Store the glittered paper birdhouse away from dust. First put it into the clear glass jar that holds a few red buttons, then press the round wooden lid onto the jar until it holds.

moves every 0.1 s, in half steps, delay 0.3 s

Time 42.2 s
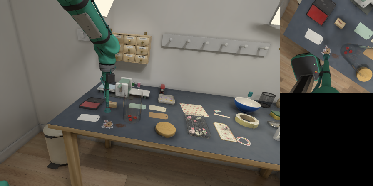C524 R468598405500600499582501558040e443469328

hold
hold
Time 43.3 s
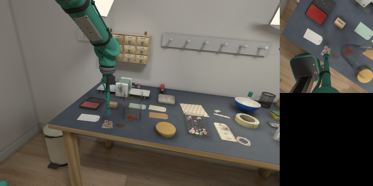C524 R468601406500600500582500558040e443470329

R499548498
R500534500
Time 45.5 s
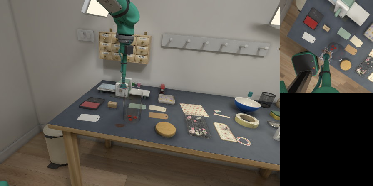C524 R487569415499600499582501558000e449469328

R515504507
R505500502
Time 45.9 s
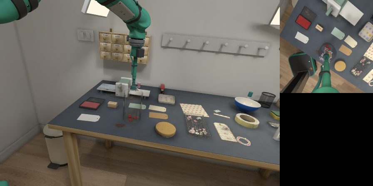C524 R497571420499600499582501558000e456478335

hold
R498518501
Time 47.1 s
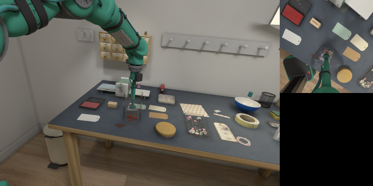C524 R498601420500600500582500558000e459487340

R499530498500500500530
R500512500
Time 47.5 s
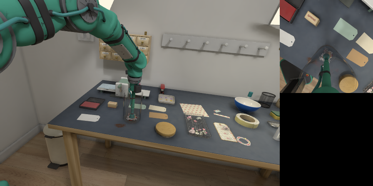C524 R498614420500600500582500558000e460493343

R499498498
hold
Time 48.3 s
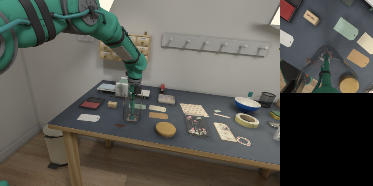C524 R498615420500600500582501558040e461494344

R497396499
R497394499
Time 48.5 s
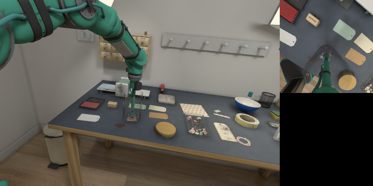C524 R498608420500600500582500558040e460491342

R499392498
R501392497
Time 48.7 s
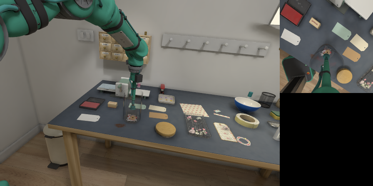C524 R498597421500600500582500558040e459487340

R514398492
R530412484
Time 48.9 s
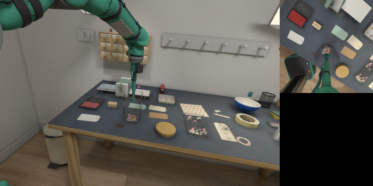C524 R498586421500600500582500558040e458482338

R557446470
R579484459
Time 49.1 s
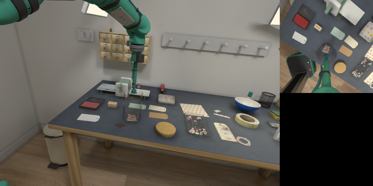C524 R498574420500600500582500558040e457479335

R586520457
R581544459
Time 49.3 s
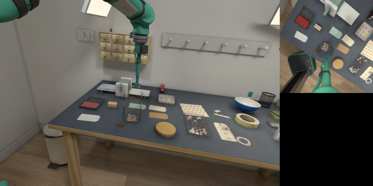C524 R502565418500600500582500558040e458477334

R571562462
R564572467
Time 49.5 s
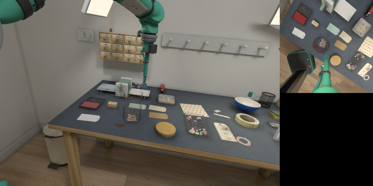C524 R512565413500600500582500558040e462477332

R561578468
R559574469
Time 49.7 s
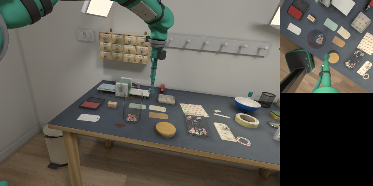C524 R521571409499600500582501558040e466479331

R552566474
R543552479
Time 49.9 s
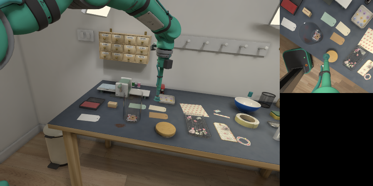C524 R528580405499600500582501558040e471482331

R530538484
R519524488
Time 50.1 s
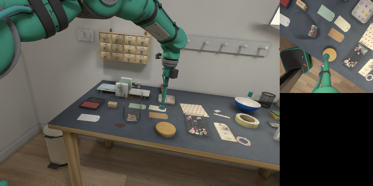C524 R534588402499600499582501558040e475486330

R509510495
R503502497
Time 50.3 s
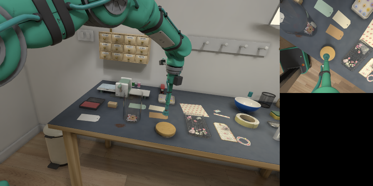C524 R539594400499600500582501558040e478489330

hold
hold
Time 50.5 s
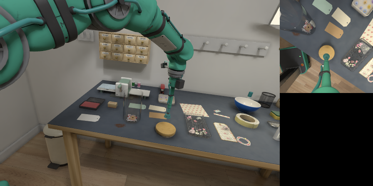C524 R540597399499600500582501558040e480491330

hold
hold
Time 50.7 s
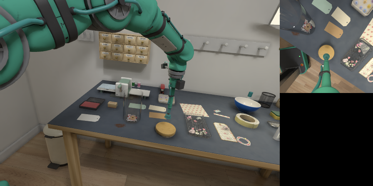C524 R541597399500600500582501558040e480491330

hold
R497496499
hold
R498496501
hold
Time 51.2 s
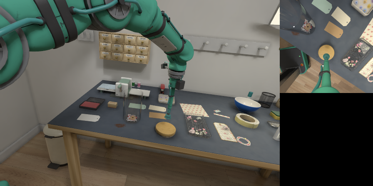C524 R541597399500600500582500558040e480491330

hold
R497520499
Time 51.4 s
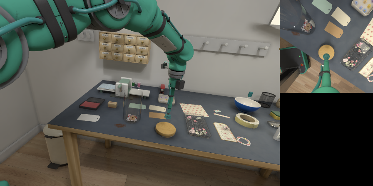C524 R540597399500600500582500558040e480491330

R497542499500500500460
R497558499
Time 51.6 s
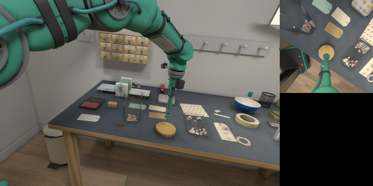C524 R540597399500600500582500558040e480491330

R498556501
R497546499
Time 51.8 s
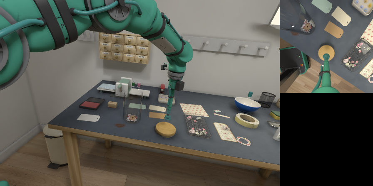C524 R540600399500600500582501558040e480492331

R499528498
R499514498
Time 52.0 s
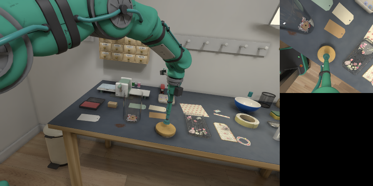C524 R540606399499600499582501558040e481494332

hold
hold
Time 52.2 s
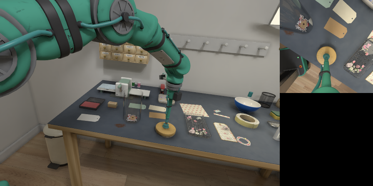C524 R540611399499600499582501558000e482497333

R498482501
R494458502
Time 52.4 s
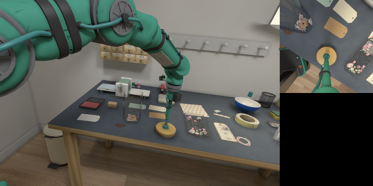C524 R540612399500600500582500558000e482498333

R486428509
R479412512
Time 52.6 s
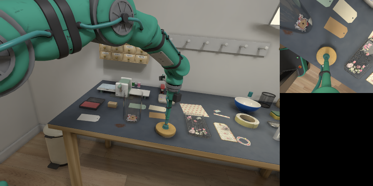C524 R540612399500600500582500558000e482498333

R473404514
R472404515
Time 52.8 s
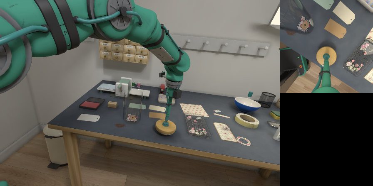C524 R539606399500600500582500558000e481495332

R472402517
R470402518
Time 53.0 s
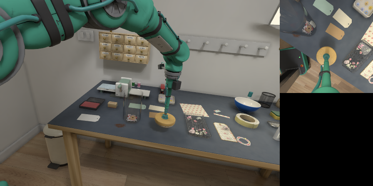C524 R537595401500600500582499558000e478490331

R461408521
R449418528
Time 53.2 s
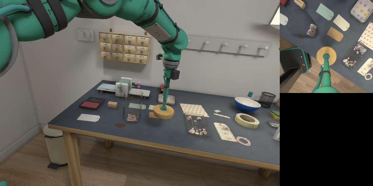C524 R534585402500600500582500558000e475486330

R433442538
R419470546
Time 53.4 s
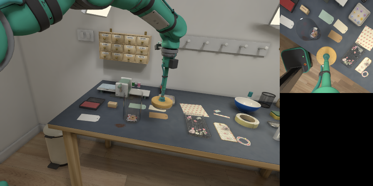C524 R530574404500600500582500558000e473482329

R413494548
R415508547
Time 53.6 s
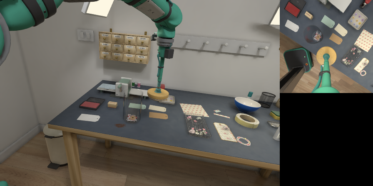C524 R524566408500600500582500558000e469479329

R424512542
R436510535
